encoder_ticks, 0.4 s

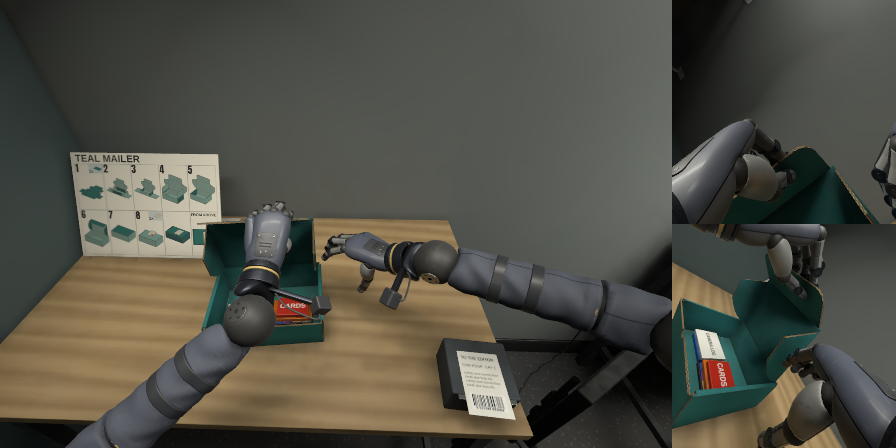R joints 67 38 -86 97 55 -21 18, 581 -5 1013, 25 34 -91, 53 73 43, 88, tips 15 -5 124, 21 98 125, 4 99 125, -12 98 122, -27 98 106. L joints 21 25 -41 117 -50 -48 65, 602 112 1138, 91 1 -42, -42 8 -90, 0, tips 15 -40 123, 21 -51 126, 6 -50 125, -12 -48 122, -28 -49 109. Torso joints 798. Base. Camera 133 1 1520, 77 2 -64, 3 -100 0
2813,2481,1065,3157,2676,1812,2248,88,15,-5,124,21,98,125,4,99,125,-12,98,122,-27,98,106,2288,2337,1583,3379,1483,1500,2789,0,15,-40,123,21,-51,126,6,-50,125,-12,-48,122,-28,-49,109,798,0,0,2048

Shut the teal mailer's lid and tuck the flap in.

2815,2479,1063,3153,2680,1813,2246,89,15,-5,124,21,99,125,4,99,125,-12,98,122,-28,98,106,2222,2314,1598,3312,1194,1578,3009,0,17,-78,101,18,-23,110,5,-43,121,-11,-39,117,-28,-47,109,798,0,0,2048
